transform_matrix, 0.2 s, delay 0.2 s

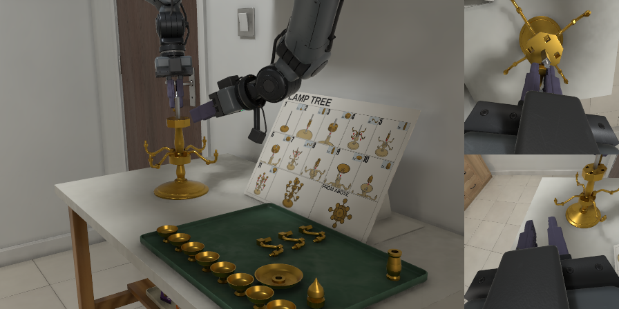R 278 -51 257, -10 92 -38, 99 11 1, 22. L 432 204 237, -12 -17 -98, -82 57 0, 11. Base. Camera -497 -855 450, 71 66 -25, 67 -74 -2
right matrix: -0.046 0.994 -0.098 0.278 0.375 0.108 0.921 -0.051 0.926 0.005 -0.378 0.257; gripper: 0.022
left matrix: -0.556 -0.823 -0.116 0.432 -0.805 0.568 -0.171 0.204 0.206 -0.002 -0.979 0.237; gripper: 0.011
base: 0.000 0.000 0.000

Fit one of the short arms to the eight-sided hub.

right matrix: -0.046 0.994 -0.098 0.279 0.375 0.109 0.921 -0.050 0.926 0.005 -0.377 0.257
left matrix: -0.554 -0.825 -0.114 0.432 -0.807 0.566 -0.169 0.204 0.204 -0.001 -0.979 0.234; gripper: 0.000
